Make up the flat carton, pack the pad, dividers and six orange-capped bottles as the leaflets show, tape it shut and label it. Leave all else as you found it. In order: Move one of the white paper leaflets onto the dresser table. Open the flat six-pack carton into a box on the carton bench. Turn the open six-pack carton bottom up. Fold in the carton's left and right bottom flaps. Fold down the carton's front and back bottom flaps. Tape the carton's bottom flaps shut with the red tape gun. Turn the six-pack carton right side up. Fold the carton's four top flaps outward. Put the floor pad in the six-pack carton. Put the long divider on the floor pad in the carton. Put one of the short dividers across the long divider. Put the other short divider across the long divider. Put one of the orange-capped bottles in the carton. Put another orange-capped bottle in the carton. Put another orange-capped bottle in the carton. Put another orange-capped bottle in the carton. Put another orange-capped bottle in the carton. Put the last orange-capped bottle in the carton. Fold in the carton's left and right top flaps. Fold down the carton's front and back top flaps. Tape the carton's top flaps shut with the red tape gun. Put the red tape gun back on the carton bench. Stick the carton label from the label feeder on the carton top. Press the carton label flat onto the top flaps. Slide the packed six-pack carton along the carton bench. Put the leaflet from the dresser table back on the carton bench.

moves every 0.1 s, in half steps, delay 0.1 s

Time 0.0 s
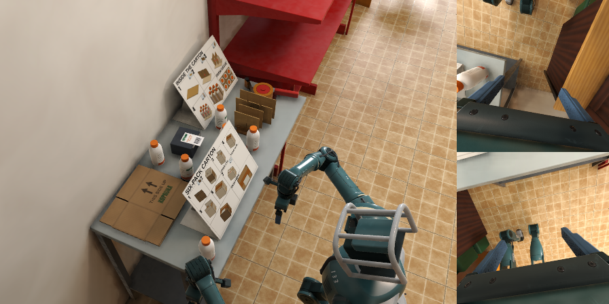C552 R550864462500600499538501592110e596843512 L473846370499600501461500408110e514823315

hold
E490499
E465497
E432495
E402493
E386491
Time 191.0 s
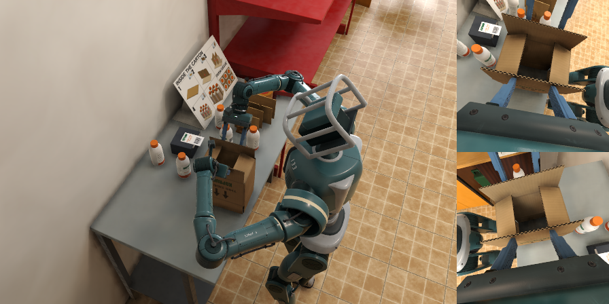C552 R500824519481583447406500533066e565807591 L486825484519583553594500466066e484785381

R502496499500500500507 L502500499502500499500
R504480509507500497500 L501498493507500497500
R505462517517500493511 L501496487513500495500
R502462504522500491500 L500496480517502493500
R496470486524500490505 L500496480519500494500
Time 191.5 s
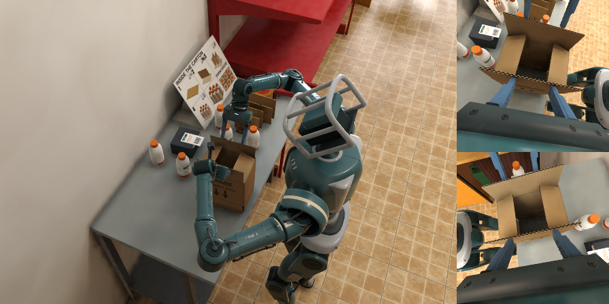C552 R500820521483586452406501533077e563803591 L487825483521580556594500465066e485787378

R493476479523500493500 L502496488517500495500
R494478476523500493506 L503496497517500493500
R493494473522500491500 L505496502518500492500
R489508468522500491506 L505498502518500492500
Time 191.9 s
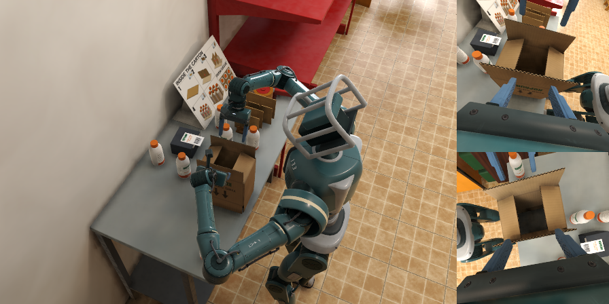C552 R499814516490595469406501534088e549793583 L487824481525570567594500465066e490792370

R487516464523500493500 L505498502517500493500
R488518466521500493500 L503496503517500493500
R493530477514500496500 L505494502519500494500
R495542489506500498500 L505496502519500494500
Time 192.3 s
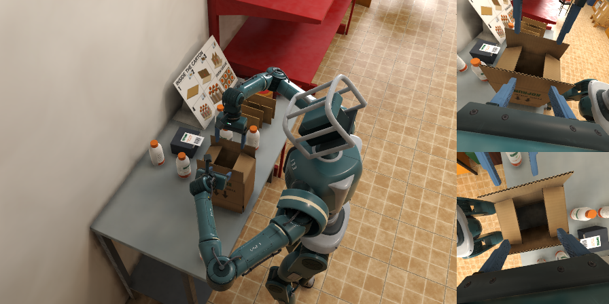C552 R497817509495599484406501534094e540790575 L488823481528559576594500465066e492796366

R498548496502500499500 L505496502517500493500
R498548496 L505496502517500493500
R498540496 L504496500518500492500
R499530498 L504494500518500492500
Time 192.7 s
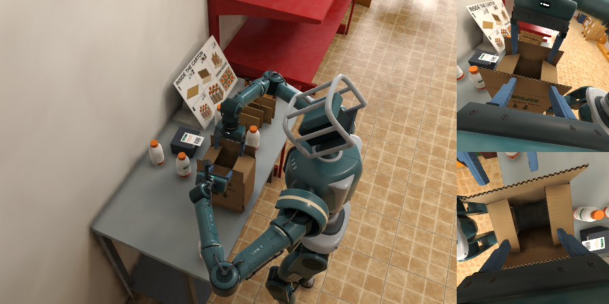C552 R496827508496599486406501534094e540795575 L490823482530547583594500465066e494800364

R500526500e504506505 L504494500517500493500
R501524502 L505496502517500495500
R501522502 L504496500519500494500
R498524501 L504496500518500492500
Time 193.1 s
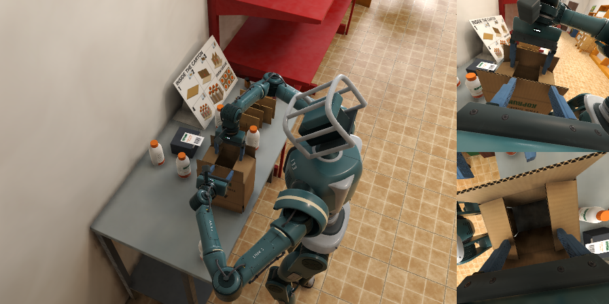C552 R496832508496599486406501534094e541796575 L490822482532536587594500465066e496802362

R498526501 L504496500517500493500
R500524500 L503496501517500493500
R501514502 L502496499511500495500
R500506500
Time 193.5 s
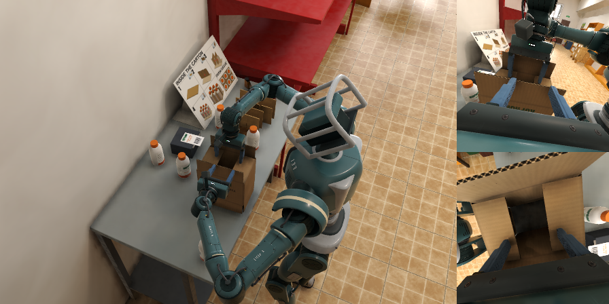C552 R496837508496599486406501534094e541799576 L491821482534522592594500465066e498807361

L500500500
hold
hold
hold
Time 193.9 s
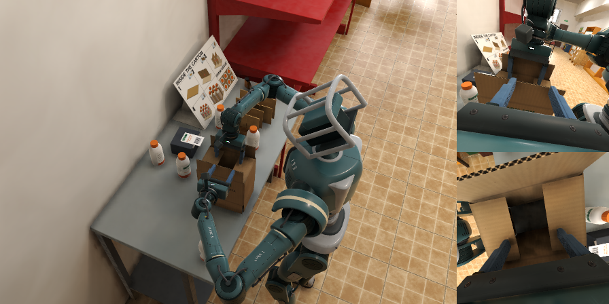C552 R496837508496599486406501534094e541799576 L491821482534521592594500466066e498807361

L501500502
L502500506
L504498509
L503498512
L503500512
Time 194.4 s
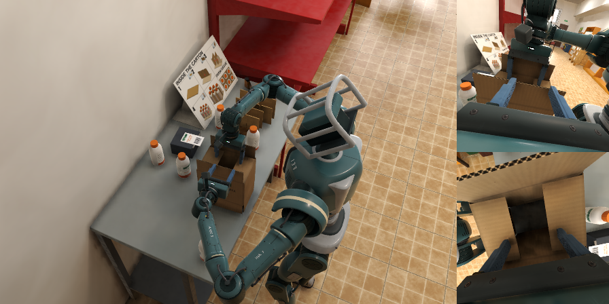C552 R496837508496599486406501534094e541799576 L492820483534521592594500465066e497807362

L505500511
L506500510
L507502512
L505504513e491496510
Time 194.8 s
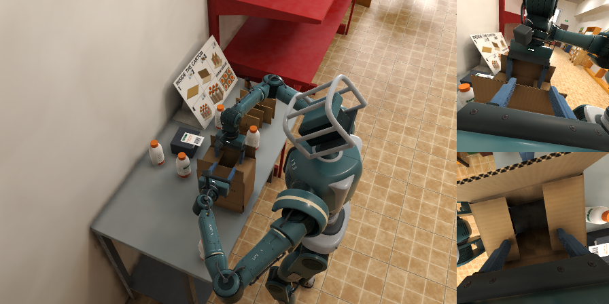C552 R496837508496599486406501534094e541799576 L493820485533521592594500466067e496807363

L505506511
L505506511
R500502500 L505508511
L505510511
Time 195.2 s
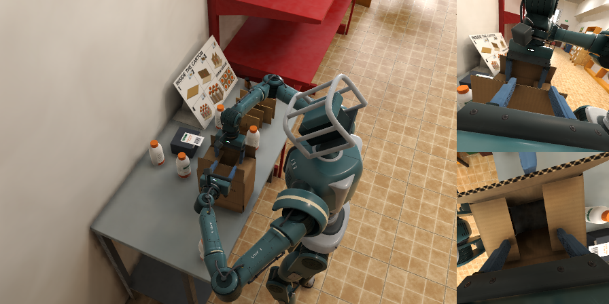C552 R496837508496599486406501534094e541799576 L493821487533521592594501466066e494807365

L505512513
L505514513
L505514511
L505514511
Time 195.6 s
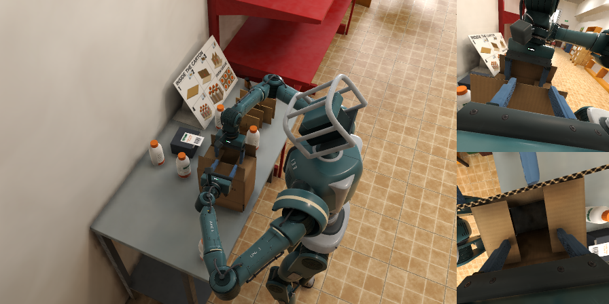C552 R496837508496599486406501534094e541799576 L494822489533521592594501466066e493808366

L505514511
L504514509
L504514509
L504512509
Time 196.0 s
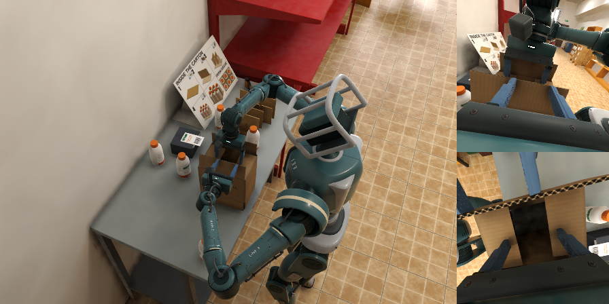C552 R496837508496599486406501534094e541799576 L495824491533521592594501466066e493809367

hold
hold
L501504502
L498498496
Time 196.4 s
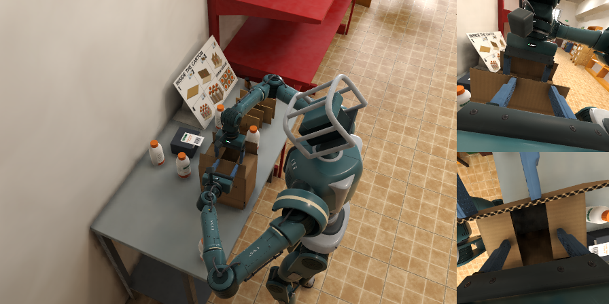C552 R496837508496599486406501534094e541799576 L495825491533521592594501466066e492809368

L495492489
L494486485
L494484485
L494480490
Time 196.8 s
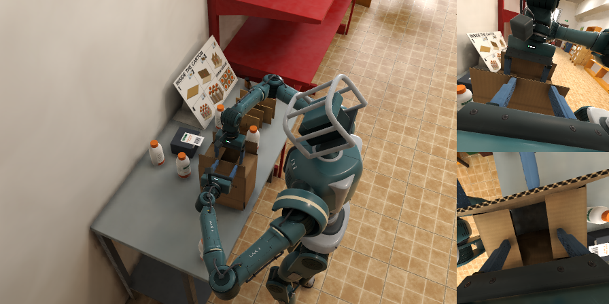C552 R496837508496599486406501534094e541799576 L494822489534521592594500466066e494808366

L497478493
L498480494
L498482496
L502488506
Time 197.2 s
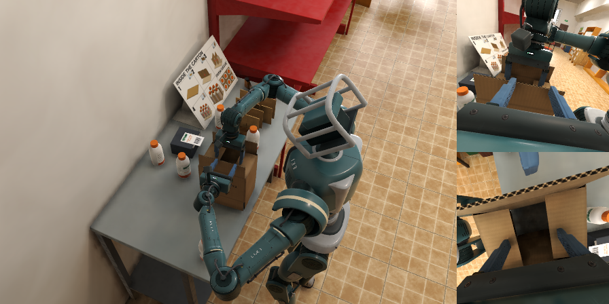C552 R496837508496599486406501534094e541799576 L493818487534521592594500466066e494806365

L507494517
L510498524
L510498524
hold
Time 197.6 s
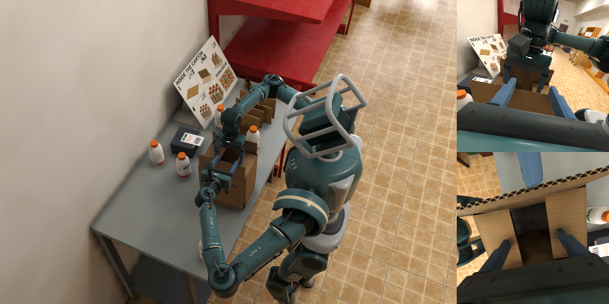C552 R496837508496599486406501534094e541799576 L495817491534521592594500465066e492806368

L502500504
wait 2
L499504503
L500508504
L500510504
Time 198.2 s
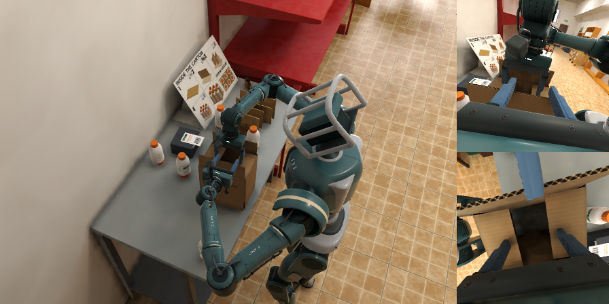C552 R496837508496599486406501534094e541799576 L495817492534521592594500465066e491806368

L500510504501498502500
L500512504
L501512502498500501500
L501514502
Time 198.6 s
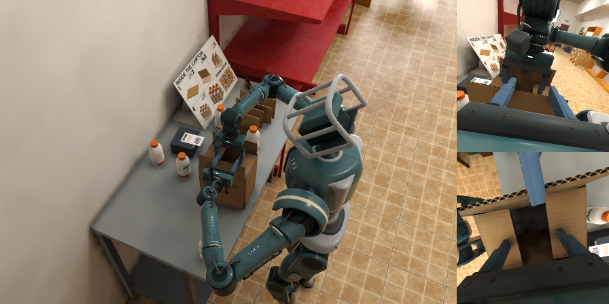C552 R496837508496599486406501534094e541799576 L495819493533521592594501466066e491807369

L501514502
L503516503
L502516506
L504516509498500501500
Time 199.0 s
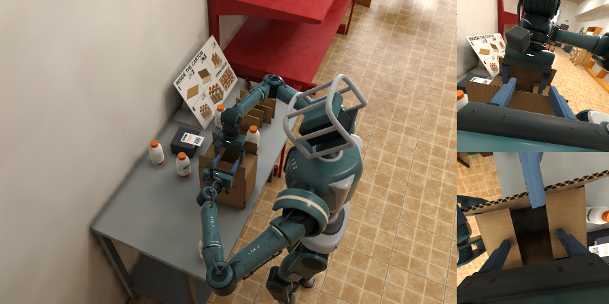C552 R496837508496599486406501534094e541799576 L496820493533521592594501466066e491807369

L504516509
L504516509
L504518509
L505518511
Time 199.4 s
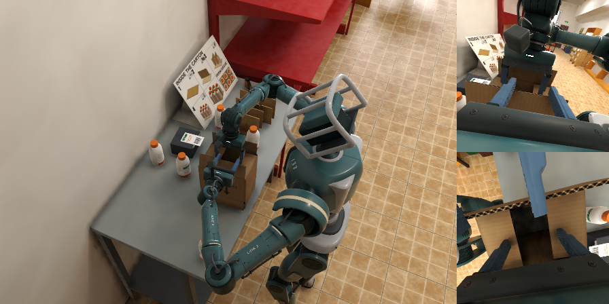C552 R496837508496599486406501534094e541799576 L496820495533520592594500466066e490808371

L505518511
L505518511
L505520511
L505520511
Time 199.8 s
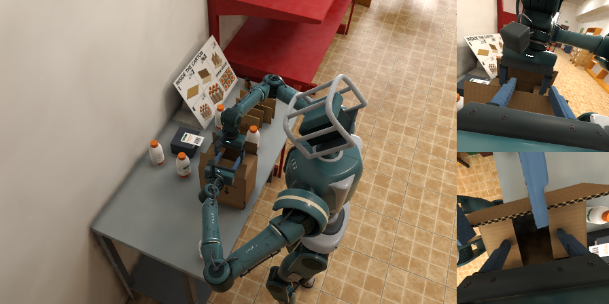C552 R496837508496599486406501534094e541799576 L497821498533520592594500466066e488809373

L505518507
hold
R499502503502500499500 L502512499
hold
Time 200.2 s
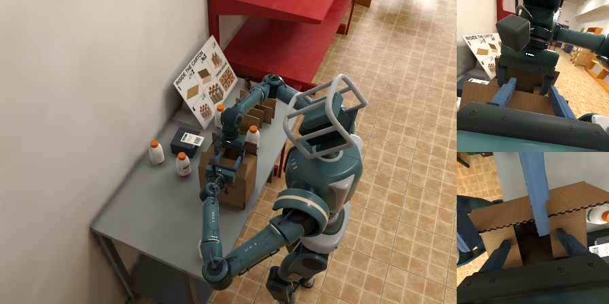C552 R496837508496599486406501534094e541799576 L498822499533520592594500466066e488809374

hold
L502514504
L503514507e494494507
L504516509
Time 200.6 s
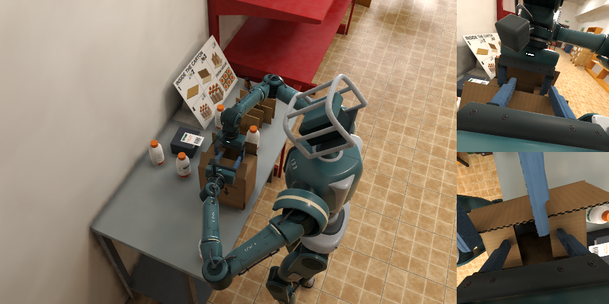C552 R496837508496599486406501534094e541799576 L498823500533521592594500466066e487809375

R498498501500500500497 L504516509
R499478503 L503516507
R500458504500500500496 L503516507
R502446504
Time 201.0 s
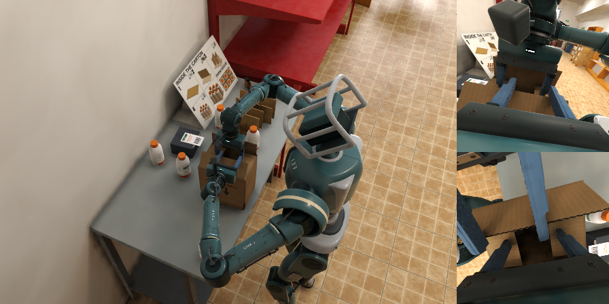C552 R496834509496599486406501534088e541797576 L499824502533521592594501466066e486809376

R504446505500500500495
R501446508498500501500 L500506500
R499450513496500502494
R498452516496500500500
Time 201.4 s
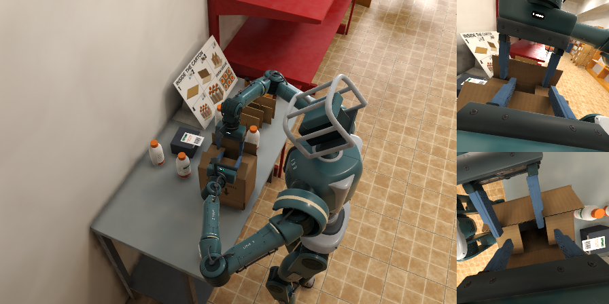C552 R497823510496599485406501534078e542792576 L499825502533521592594501466066e486809377

R499458518496498500495
R500472526493498503500
R502490536491500504494
R501498543489500505500
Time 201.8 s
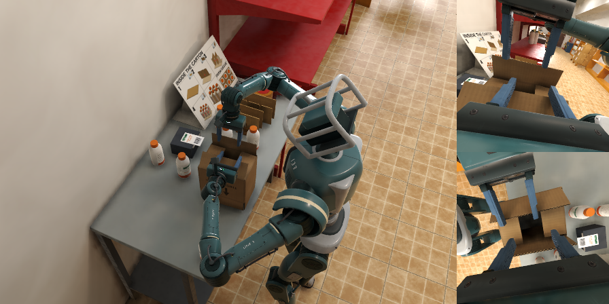C552 R497815515494598481406501533067e546791580 L499825502533521592594501466066e486809377

R498500542489500505500
R500508537
R501514528
R502510514
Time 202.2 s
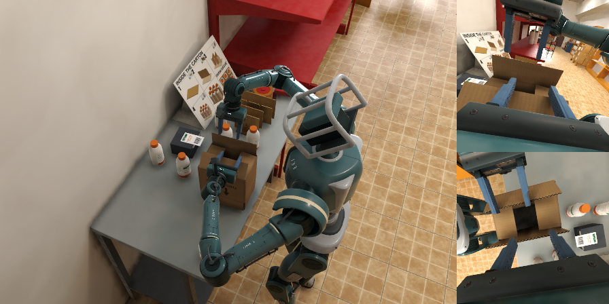C552 R497816523492596475406501533065e551794584 L499825502533521592594501466066e486809377

hold
hold
hold
R497504499
R493506499
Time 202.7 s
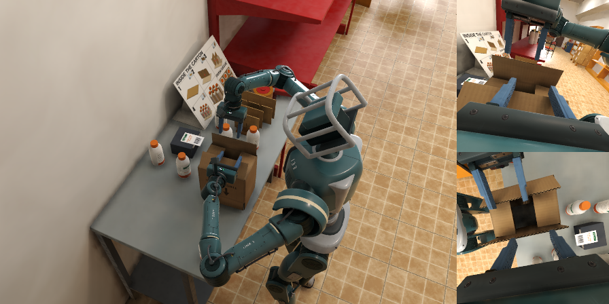C552 R497817524492597475406501533065e552795585 L499825502533521592594501466066e486809377

R492508497
R492510497
R495512498
R497512499
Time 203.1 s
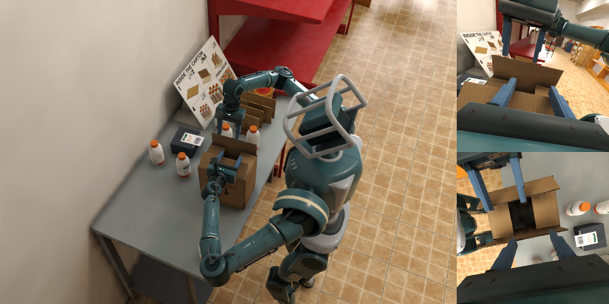C552 R496819524492597475406501533065e551796584 L499825502533521592594501466066e486809377

R500512500
R499512498
R500512496499500498500
R500512494497500499500
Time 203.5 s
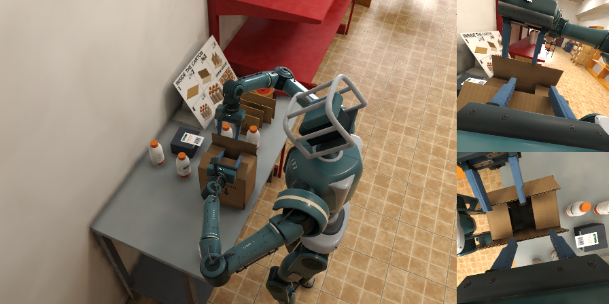C552 R495820523492596475406501533065e551796584 L499825502533521592594501466066e486809377

R499514492
R498514490496500502500e501502502
R497516488496500500500
R497516488496500500500
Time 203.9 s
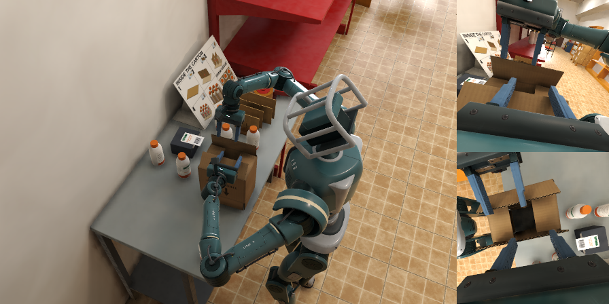C552 R495820522491595472406501533065e551796584 L499825502533521592594501466066e486809377

R496518486496500500500 L498504501
R496518486
R496518486498500501500
R496518486496500502500
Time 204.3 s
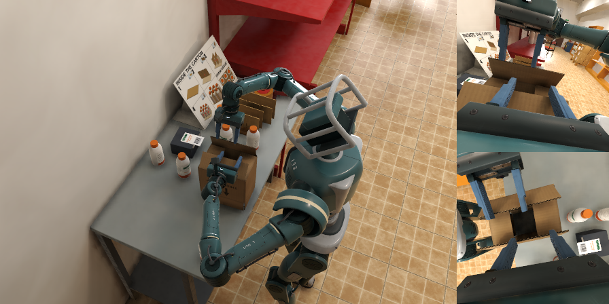C552 R494820519490595469406501533065e550797584 L499825502533521592594501466066e486809377

R496518486496500500500
R498520486496500500500
R499520487
R500518489497500499500
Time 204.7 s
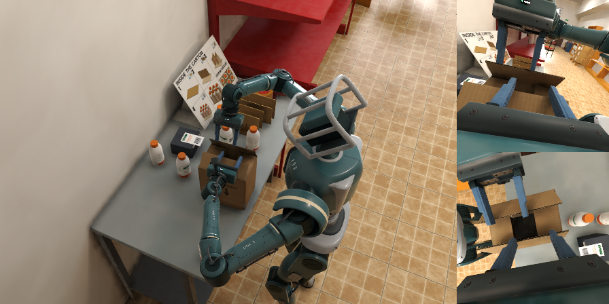C552 R493821517488593466406501533065e550799583 L499825502533521592594501466066e486809377

R500520489497498499500
R498520490498498501500
R498520490498500501500
R498520490497500499500
